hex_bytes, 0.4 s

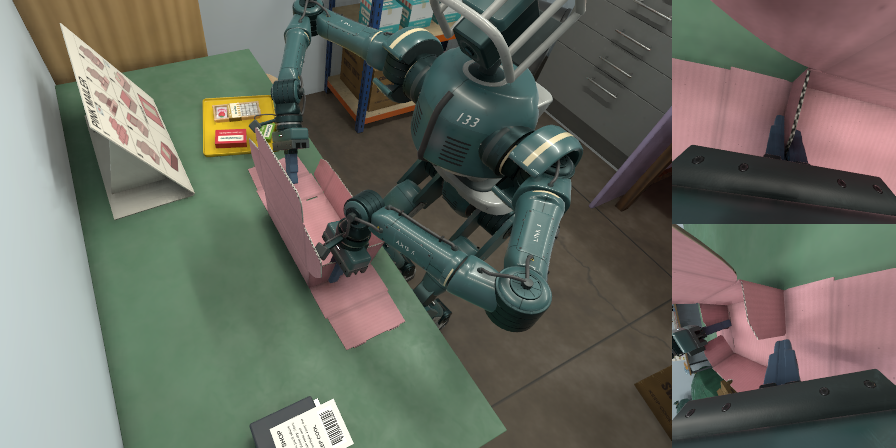R -53 774 739, 11 71 -69, -50 64 59, 0. L 51 806 485, -22 97 -12, -47 0 88, 2. Base. Camera 823, 6 79 61, 100 -7 0

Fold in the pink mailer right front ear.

5FE9C35EB8526B5935FFF800800800800800800FF1800800800
